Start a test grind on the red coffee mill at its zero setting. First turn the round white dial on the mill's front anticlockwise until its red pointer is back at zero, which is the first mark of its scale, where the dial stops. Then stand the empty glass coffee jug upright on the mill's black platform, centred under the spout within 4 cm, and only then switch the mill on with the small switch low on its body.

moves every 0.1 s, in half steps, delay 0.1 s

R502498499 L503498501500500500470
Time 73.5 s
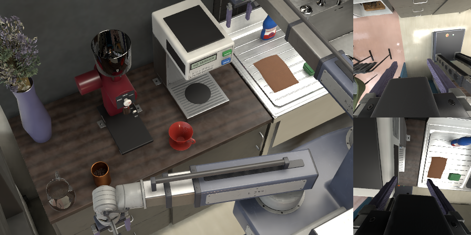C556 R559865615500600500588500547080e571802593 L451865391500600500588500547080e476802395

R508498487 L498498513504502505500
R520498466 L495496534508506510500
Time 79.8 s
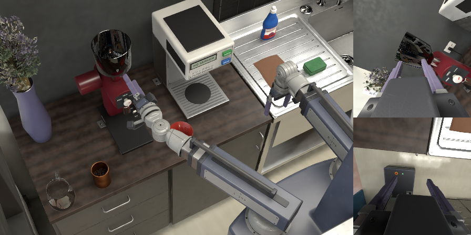C556 R598918543500600500588500547080e610856521 L455854532452498588543587526050e505856463

R500558500e501546502 L501550502e500546500
R501558502e501546502 L503550501e500546500
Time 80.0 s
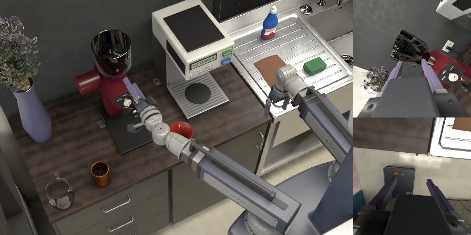C556 R598923543500600500588500547080e610861521 L455859533452498588543587525050e505861463

R500558500e501546502 L502550499e500546500
R500556500e500546500 L500548500e500546500
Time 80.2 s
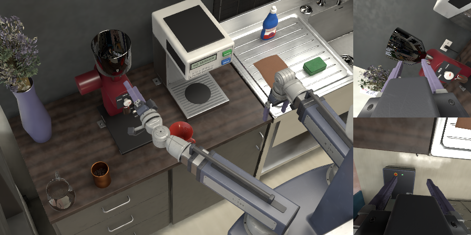C556 R598927543500600500588500547080e610864521 L455863533452498588543587525050e505864463

R500558500e500546500 L500550500e500546500
R500558500e501546502 L500550500e500546500
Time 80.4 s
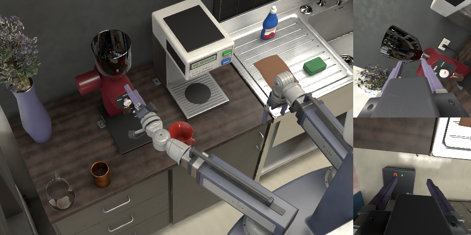C556 R598933543500600500588500547080e610871521 L455869533452498588543587526050e505871463

R502558499e500546500 L500550500e500546500
R502558499e500546500 L500550500e500546500
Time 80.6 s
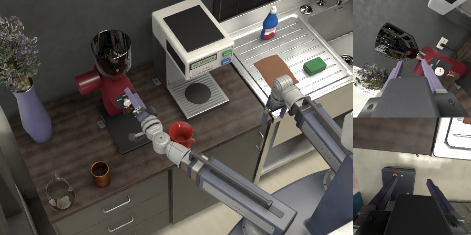C556 R598938543500600500588500547080e610876521 L455874533452498588543587525050e505876463

R500558500e501546502 L502550499e500546500
R500558500e499546503 L502550499e500546500
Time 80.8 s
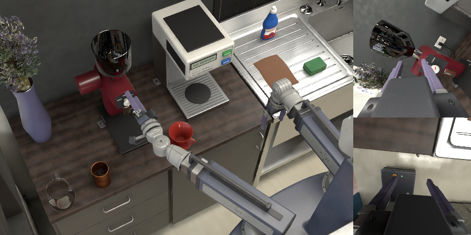C556 R598943543500600500588500547080e610881521 L455879533452498588543587525050e505881463

R500558500e501546502 L500548500e500546500
R500558500e501546502 L500550500e498546501
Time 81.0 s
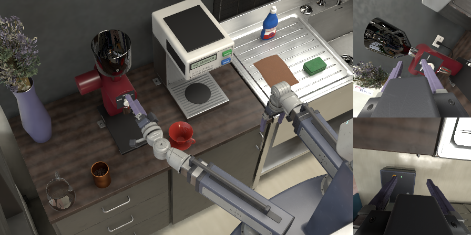C556 R598948543500600500588500547080e610886521 L455884532452498588543587525050e505886463

R501558502e501546502 L500550500e500546500
R500554500e501546502 L500546500e500546500
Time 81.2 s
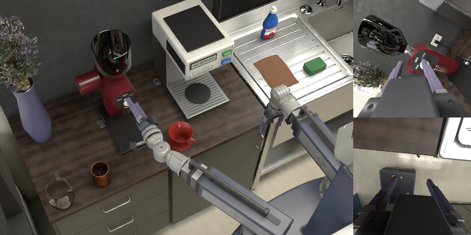C556 R598953543500600500588500547080e610891521 L455889532452498588543587525050e505891462

R500548500e500546500 L501540502e500546500
R500538500e500540500 L501532502e500540500
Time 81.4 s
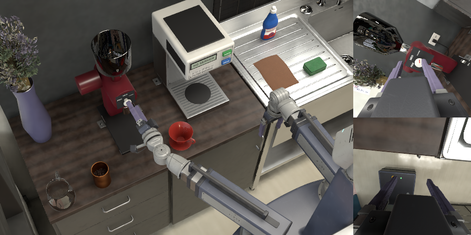C556 R598957543500600500588500547080e610894521 L455893532452498588543587526050e505894463

R500526500e501526502 L502522499e500526500
R502514499e500516500 L502514499e500516500
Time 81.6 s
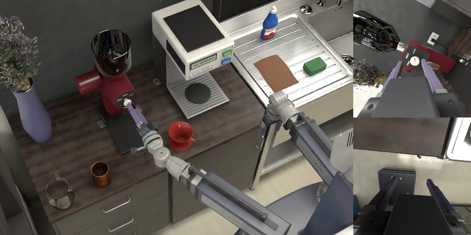C556 R598961543500600500588500547080e610898521 L455896533452496588542587527050e505898463

R502506499e500508500 L500508500e500508500
hold
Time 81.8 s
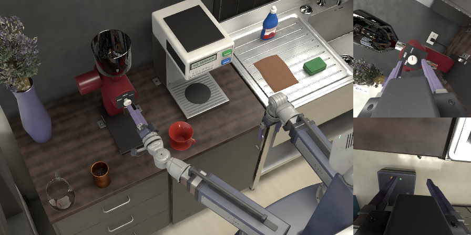C556 R598963543500600500588500547080e610901521 L455898533452496588542587527050e505901463

L500498500
hold
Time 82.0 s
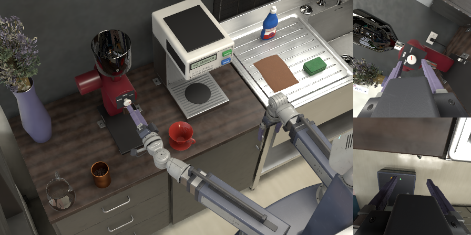C556 R598963543500600500588500547080e610901521 L455898533452496588542587527050e505901463

hold
L486500520
L473498537500500500492
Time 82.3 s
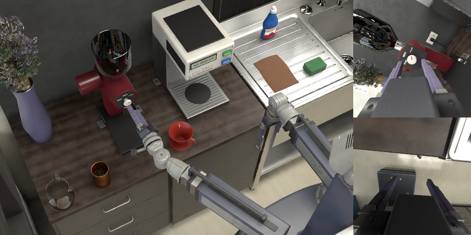C556 R598963543500600500588500547080e610901521 L455898533452496588542587527050e505901463

L470498542
L480498534
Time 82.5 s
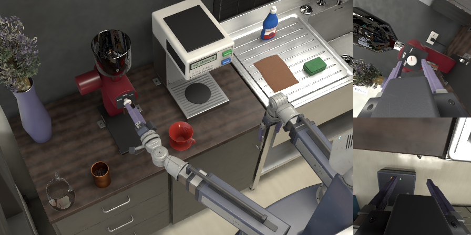C556 R598963543500600500588500547080e610901521 L451898537452496588542587527050e500901468

L489498523
L495498515
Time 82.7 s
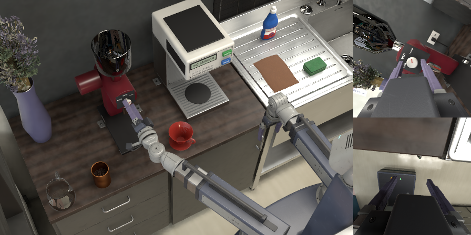C556 R598963543500600500588500547080e610901521 L450898541452496588542587527042e499901471

L498498505
hold
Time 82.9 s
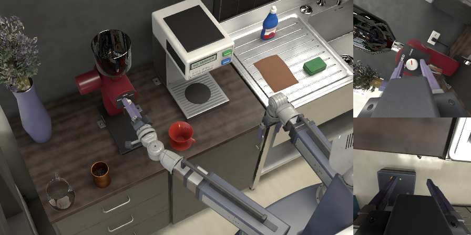C556 R598963543500600500588500547080e610901521 L449898542452496588542587527042e498901471

L500498500500500500485
hold
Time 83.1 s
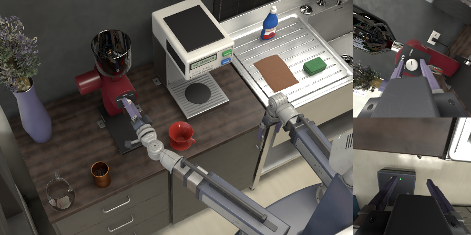C556 R598963543500600500588500547080e610901521 L449898542452496588542587527042e498901471

hold
hold
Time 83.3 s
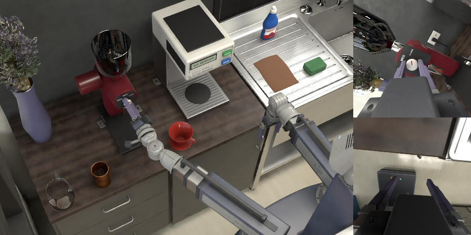C556 R598963543500600500588500547080e610901521 L449898542452496588542587527032e498901471

L500498500502500495500
L500498500517502471493
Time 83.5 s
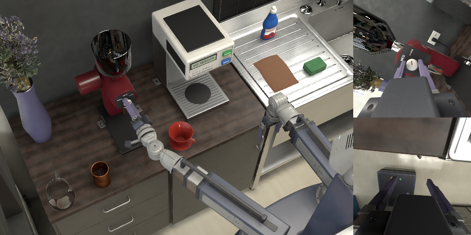C556 R598963543500600500588500547080e610901521 L449898542452496588543586527032e498901471

L500498500533504442504
L500500500544504419500
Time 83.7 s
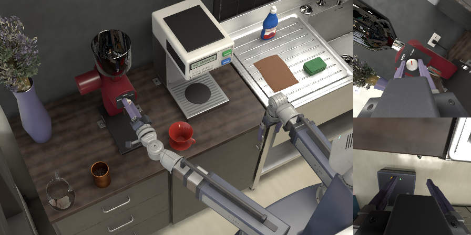C556 R598963543500600500588500547080e610901521 L449898542452496588554577533032e498901471

R500498500 L500500500550504406500
L503500501554506401500
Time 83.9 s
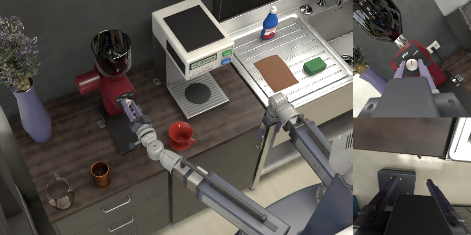C556 R598963543500600500588500547080e610901521 L449898542452496588579542545032e498901471

L503500501554506401500
L503500501553506399500
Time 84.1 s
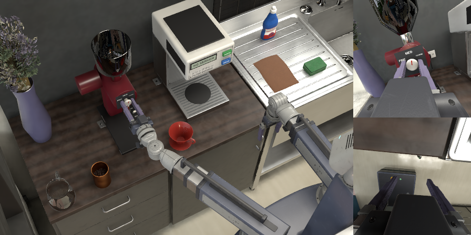C556 R598963543500600500588500547080e610901521 L449898542452496588587513548032e498901471

L503500501553506399500
L503500501555506398500
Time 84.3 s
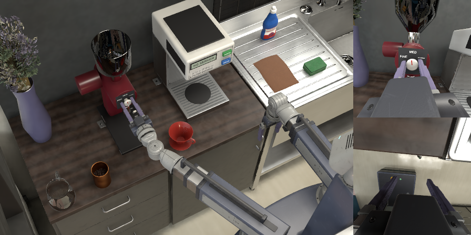C556 R598963543500600500588500547080e610901521 L449898542452496587585473546032e498901471

L503500501553506403500
L503500503544506419500
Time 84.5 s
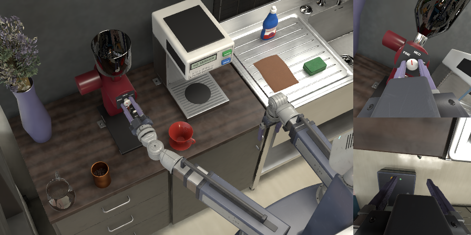C556 R598963543500600500588500547080e610901521 L449898541451496587569436535032e498901471

L503498503534506439500
L503498503520504466500
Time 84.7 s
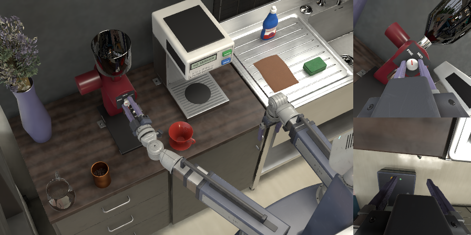C556 R598963543500600500588500547080e610901521 L449898542452496588549416524032e498901471

L505498502508502487500
hold
